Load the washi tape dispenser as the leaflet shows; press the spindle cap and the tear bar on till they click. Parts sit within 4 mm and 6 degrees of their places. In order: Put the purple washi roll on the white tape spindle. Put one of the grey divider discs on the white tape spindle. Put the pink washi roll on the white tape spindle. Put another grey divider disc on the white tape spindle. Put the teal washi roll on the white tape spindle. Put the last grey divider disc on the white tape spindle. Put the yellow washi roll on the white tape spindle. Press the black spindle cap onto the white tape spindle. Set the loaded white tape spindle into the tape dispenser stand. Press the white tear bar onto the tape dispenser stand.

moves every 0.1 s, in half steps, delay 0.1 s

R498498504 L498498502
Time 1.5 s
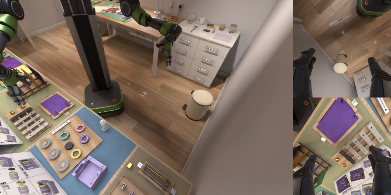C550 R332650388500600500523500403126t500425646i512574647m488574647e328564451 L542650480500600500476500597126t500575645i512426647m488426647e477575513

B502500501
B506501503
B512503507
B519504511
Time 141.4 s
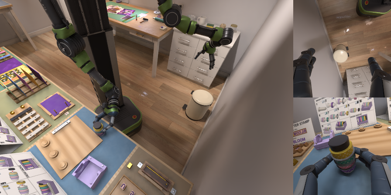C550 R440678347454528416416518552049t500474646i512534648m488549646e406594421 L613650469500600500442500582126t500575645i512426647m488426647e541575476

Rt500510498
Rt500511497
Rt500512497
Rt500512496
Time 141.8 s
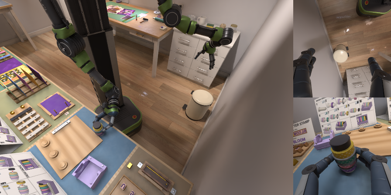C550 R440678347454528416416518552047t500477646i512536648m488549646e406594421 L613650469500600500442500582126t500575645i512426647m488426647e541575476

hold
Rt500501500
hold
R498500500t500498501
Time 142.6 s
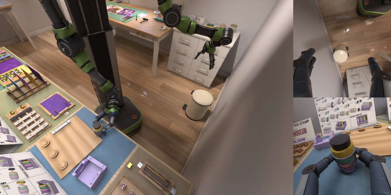C550 R440678347454528416416518552046t500477646i512532648m488549646e406594421 L613650469500600500442500582126t500575645i512426647m488426647e541575475

Rt500507497
hold
Rt500501501i500488498
Rt500500502i500487497
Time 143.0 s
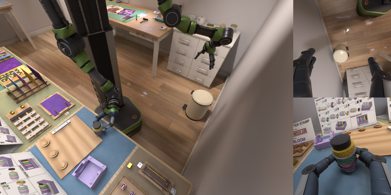C550 R440678347454528416416518552044t500480645i512533648m488549646e406594421 L613650469500600500442500582126t500575645i512426647m488426647e541575476

Rt500501502
Rt500505500
Rt500508498
Rt500512496
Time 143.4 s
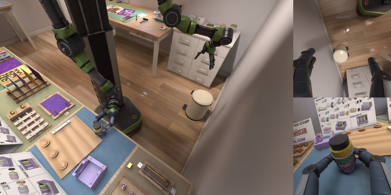C550 R440678347454528416416518552046t500475648i512529647m488549646e406594421 L613650469500600500442500582126t500575645i512426647m488426647e541575476

Rt500512495
Rt500512495
Rt500512494
Rt500509496
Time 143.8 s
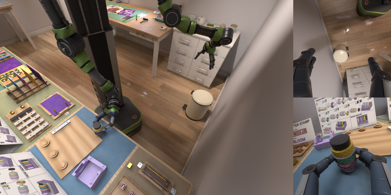C550 R440678347454528416416518552044t500480645i512533648m488549646e406594421 L613650469500600500442500582126t500575645i512426647m488426647e541575476

hold
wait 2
R496498500
R496496500
R496494502
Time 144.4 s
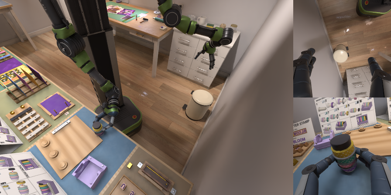C550 R440678347454528416416518552043t500481644i512534648m488549646e406594421 L613650469500600500442500582126t500575645i512426647m488426647e541575476

R498492502
R498490502
R500490500
R498490500
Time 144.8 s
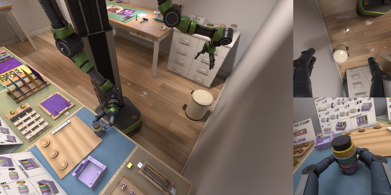C550 R440677347454528416416518552043t500481644i512534648m488549646e404595422 L613650469500600500442500582126t500575645i512426647m488426647e541575476

R498492500
hold
hold
R498496500
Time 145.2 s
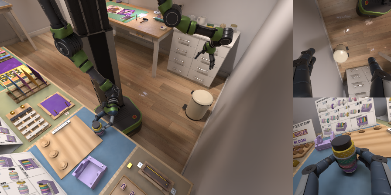C550 R440676347454528416416518552043t500481644i512534648m488549646e403595423 L613650469500600500442500582126t500575645i512426647m488426647e541575476

hold
hold
hold
R498496500
R498494500
